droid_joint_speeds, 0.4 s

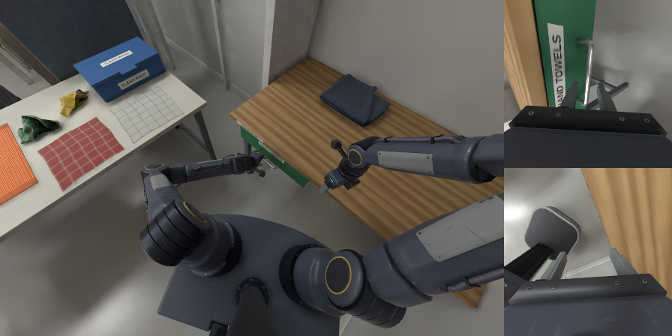R joints 6 26 11 125 -42 39 -1, 362 -196 952, 0 0 -100, 64 -77 0, 80. L joints 59 107 55 99 -159 39 -45, 531 96 721, 61 -35 -71, -61 35 -71, 34. Torso joints 588. Base. Head 15 62. Camera 35 17 1583, 45 12 -88, 26 -97 0

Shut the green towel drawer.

[0.00, 0.00, 0.00, 0.00, 0.00, 0.00, 0.00, 0.27, 0.21, -0.28, -0.02, 0.50, 0.11, 0.18, 0.04, 0.41, 0.000, 0.000, 0.000, 0.000, 0.00, 0.00]
